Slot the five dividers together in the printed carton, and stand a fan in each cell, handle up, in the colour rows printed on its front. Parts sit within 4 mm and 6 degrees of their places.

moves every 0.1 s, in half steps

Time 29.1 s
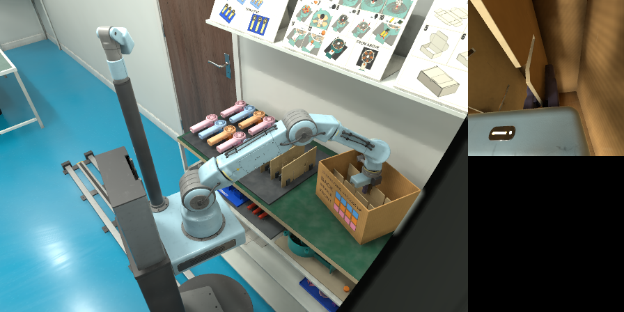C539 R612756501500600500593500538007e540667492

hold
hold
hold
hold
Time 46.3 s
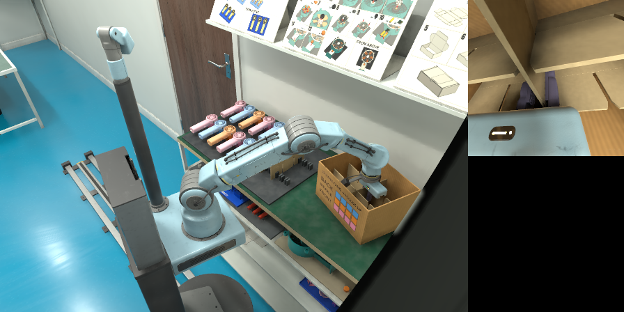C539 R608755494500600500462500593015e540663476

R498464505
R497450501
R498442499
R500438500
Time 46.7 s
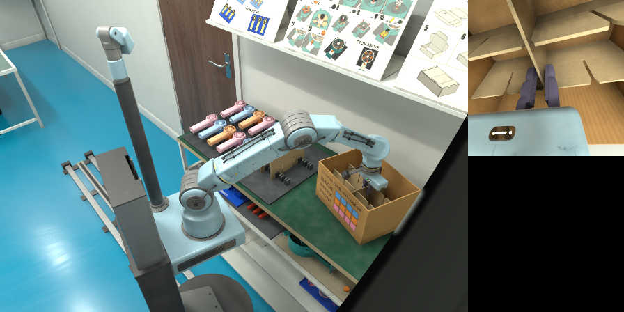C539 R607745495500600500462500593015e537658476

R502424501
R499410502
R487406514500498500500
R473414532500496500500
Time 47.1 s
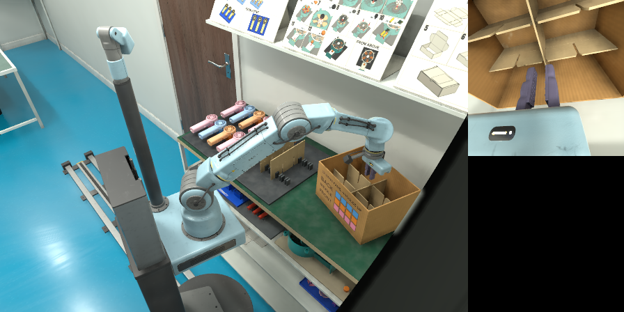C539 R606727496500600500462500592015e531650477

R446444557500492500500
R423476579499488502500e453452522
R413494590499488502500
R412500588500490500500
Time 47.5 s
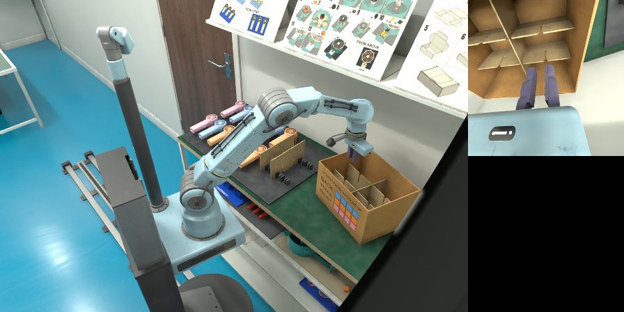C539 R591719512500600500455500589015e521640482

R410504587500490500500
R411510585500488500500
R414518584500488500500
R415522580500490500500
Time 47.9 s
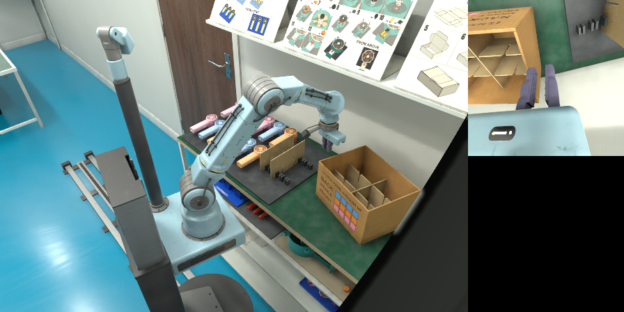C539 R572721531501600500447500585015e511633490

R415528580501490503500
R417534581501488503500
R422538576500488500500
R424538571500490500500
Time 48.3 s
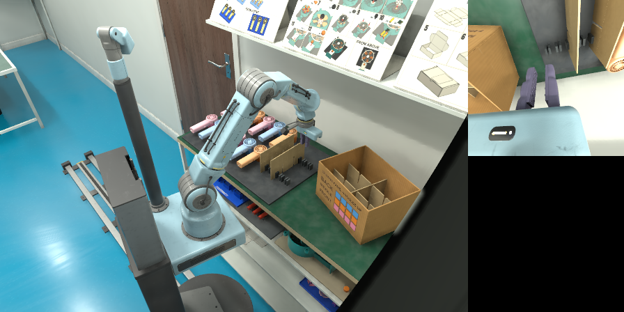C539 R554728549500600500440500580015e507632499

R440530556500494500500
R459522538500496500500e499506522
R478512521
hold
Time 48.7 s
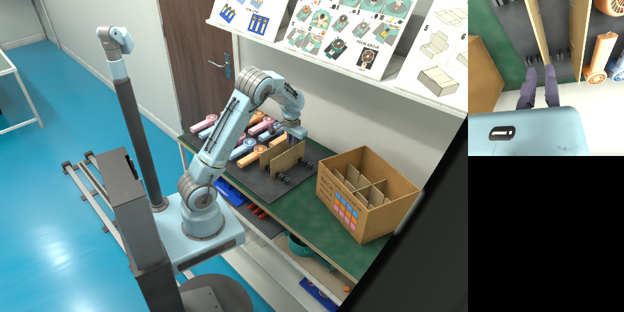C539 R544734558500600500438500578015e506634504

hold
hold
R501522498500498500500
R501546498
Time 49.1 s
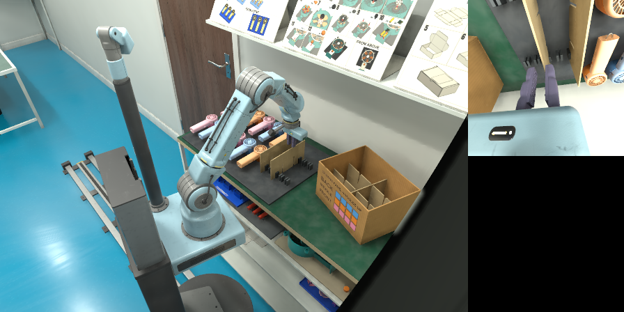C539 R544737558500600500437500578015e507634505

R500558500
R498556499
R499550497
R501544498
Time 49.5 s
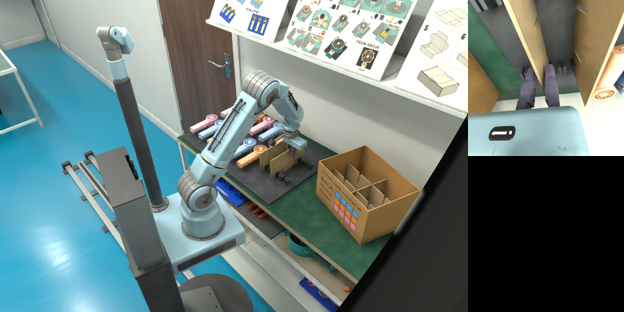C539 R544749558500600500437500578015e511639509

R501536498
R503528497
R503516497
hold
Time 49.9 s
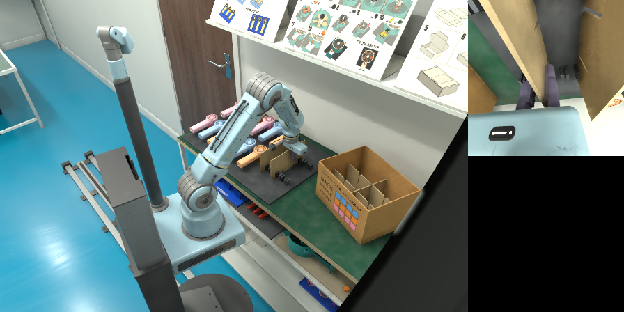C539 R544754557500600500437500578015e514643511

hold
hold
R500500500500500500485
hold
hold
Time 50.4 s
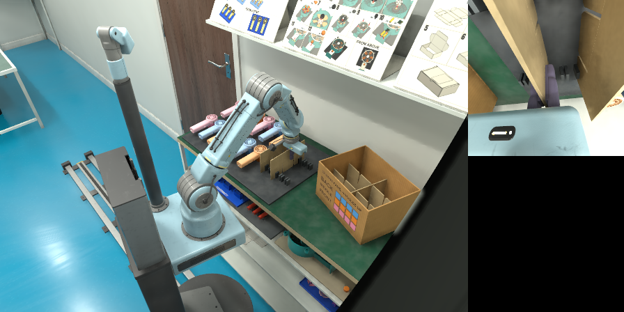C539 R544754557500600500437500578003e514643511

hold
hold
hold
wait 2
R500470500
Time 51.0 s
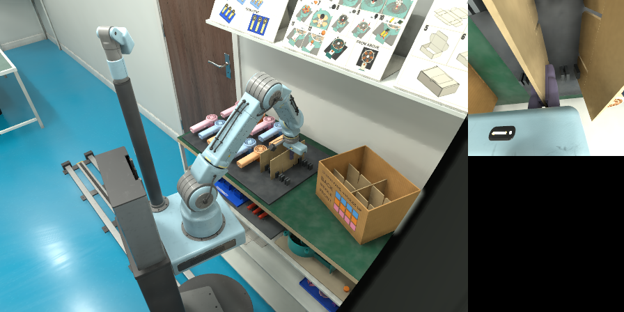C539 R544753557500600500437500578002e514643511

R500438500
R497416501
R499406502
R501388498
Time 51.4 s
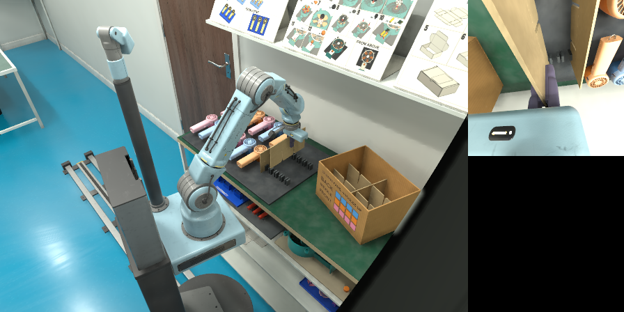C539 R544734557500600500437500578002e507635505

R509380491500504500500
R537400471500512500500
R570428448499518502500
R589458428499524502500
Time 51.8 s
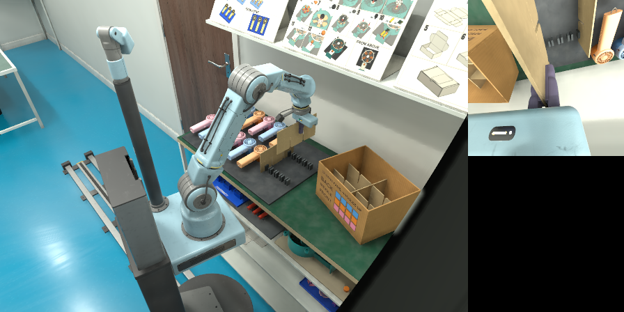C539 R554714549500600500445500584002e501628498

R596478423500528500500
R601486418500528500500e542520466
R605490414500528500500
R603494413500528500500
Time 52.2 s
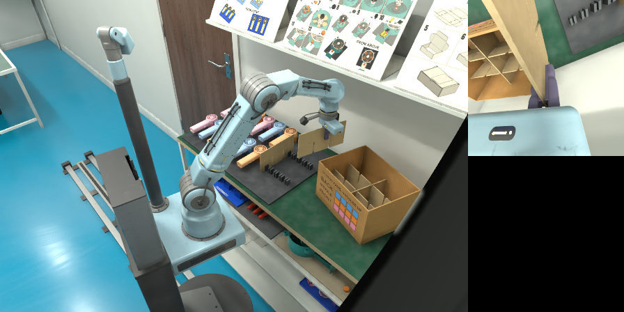C539 R576711530499600500465500594002e510632491

R598494415500528500500
R597498417500528500500
R592500423500526500500
R574500443500520500500
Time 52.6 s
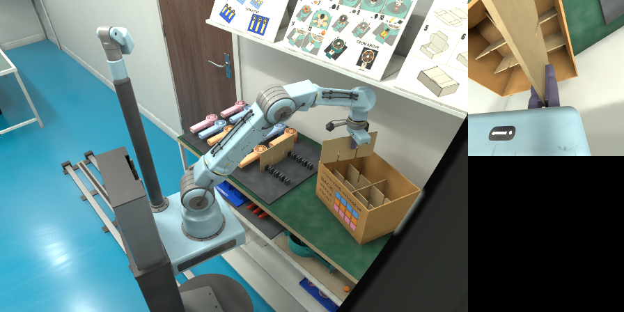C539 R597710513499600500484500599002e521641486

R550498461499514497500
R524498480499508497500
hold
R500500500
hold
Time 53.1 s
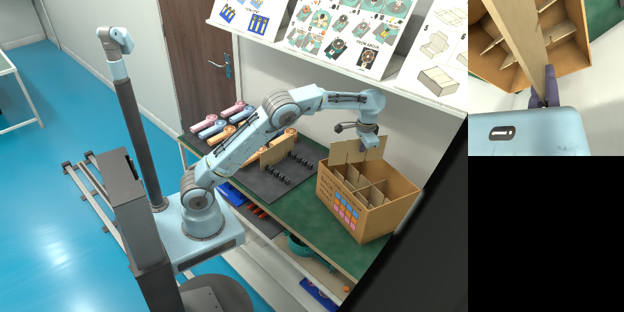C539 R602710509500600500489500599002e525645485

R500504500
R501524503500498500500
R502546505500494500500
R500558504500488500500
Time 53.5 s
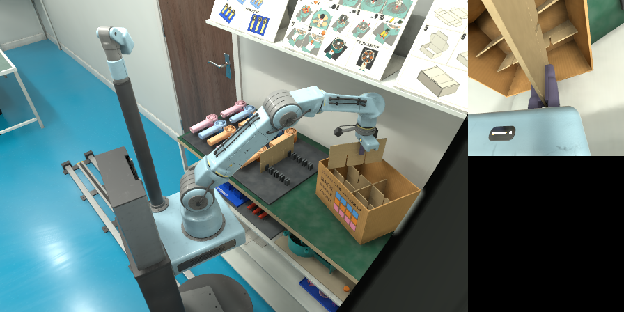C539 R602715510500600500487500599002e526646485

R499558502500482500500
R499558502500482500500
R500560504500482500500
R500560504500486500500
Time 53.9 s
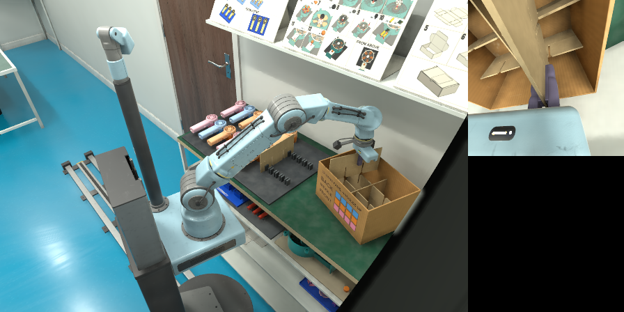C539 R602728511500600500473500596002e530650485

R498556504500488500500
R498558504500486500500
R499558502500484500500
R500556500500490500500
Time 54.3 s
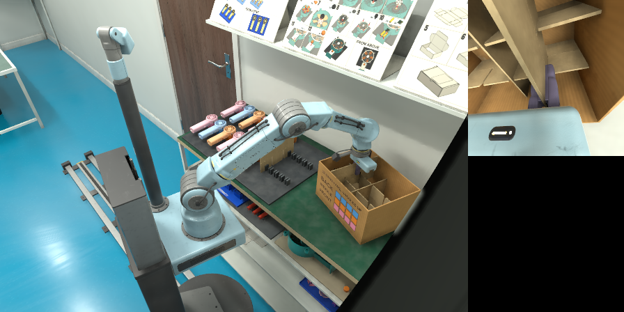C539 R602741511500600500463500593002e533654485

R500554500e519524493
R500552500
R501546498
R498536499
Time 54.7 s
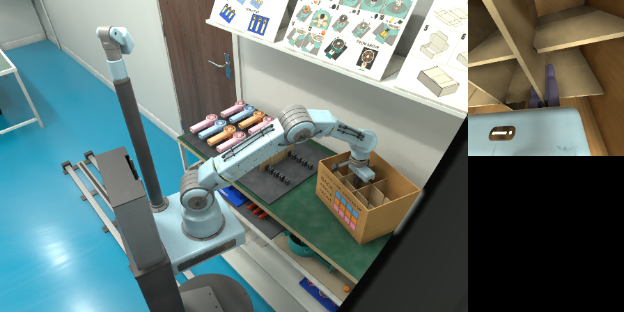C539 R602751511500600500462500592002e537660484

R497524501
R498512499
R500506500
hold
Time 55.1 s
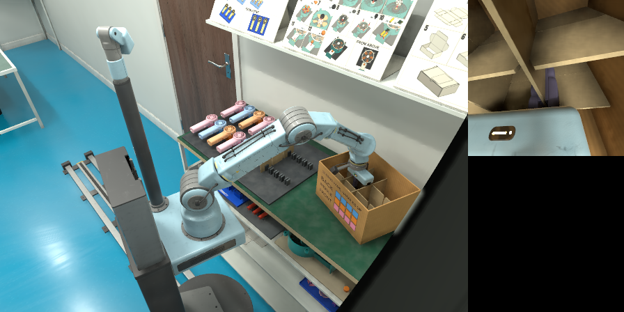C539 R601755511500600500462500593002e538661485

hold
R500506500500500500514
R500506500500500500509
hold
hold
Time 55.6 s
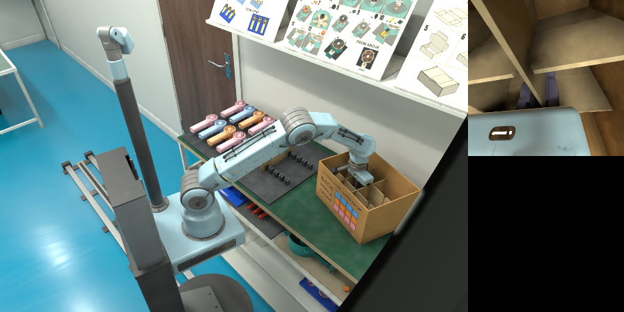C539 R601756511500600500462500593015e538661485

hold
hold
R498490504
R498480505
R498464505
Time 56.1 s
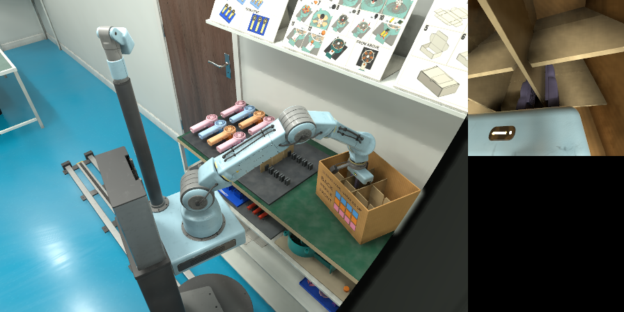C539 R601754512500600500462500593015e537660485

R499450502
R499440502
R502436501
R503424499
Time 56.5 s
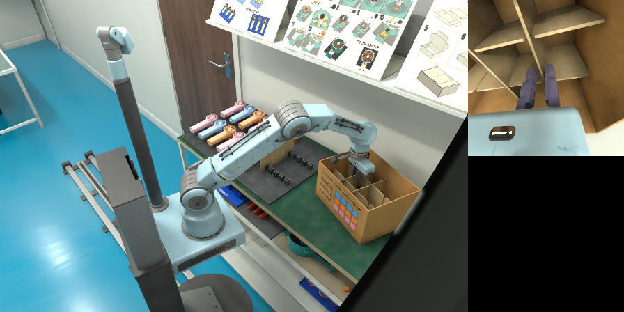C539 R601741512500600500462500593015e533654485

R500412500
R485406513500498500500
R467410529500496500500
R439440553500492500500
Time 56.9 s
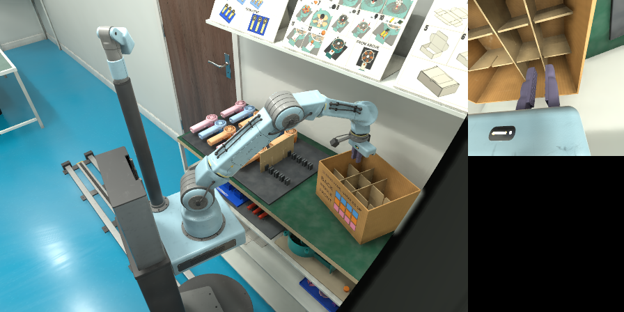C539 R598721515500600500461500592015e526645486

R416478570500490500500
R405498578500488500500
R405502578499488502500
R407508579499488502500e461476524
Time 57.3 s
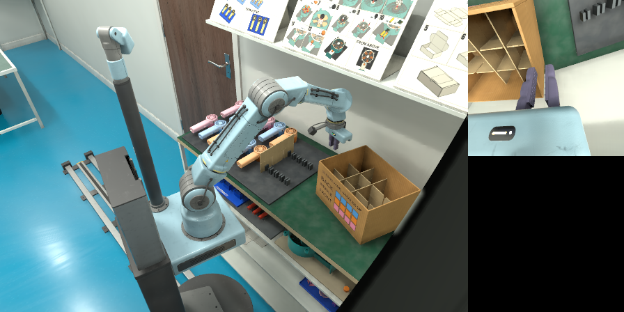C539 R578719532500600500453500588015e514636491

R409514580500490500500
R406518581500490500500
R406522581500488500500
R410530578502488501500
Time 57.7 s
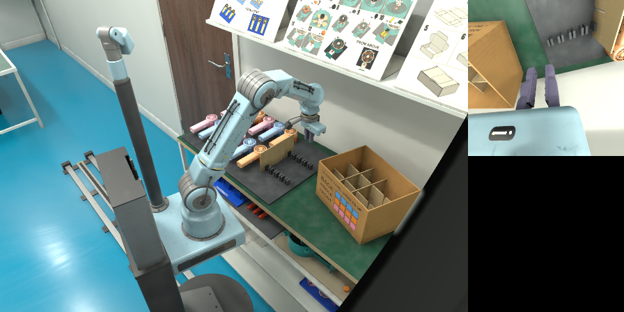C539 R557723549500600500446500584015e507633499

R412536574502490501500
R414540573499490502500
R421540568499490502500
R439532552500492500500
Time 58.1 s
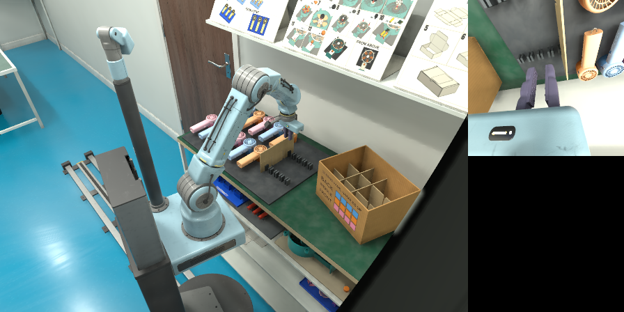C539 R539731565500600500439500579015e503634508

R454522539
R477510522500498500500
R495504506
R501500498
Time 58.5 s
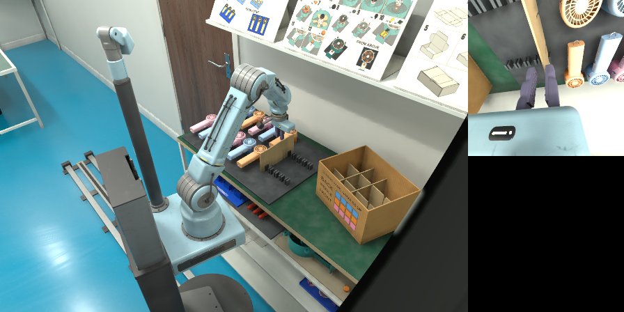C539 R533734571500600500438500578015e502635513

hold
hold
hold
R503524499
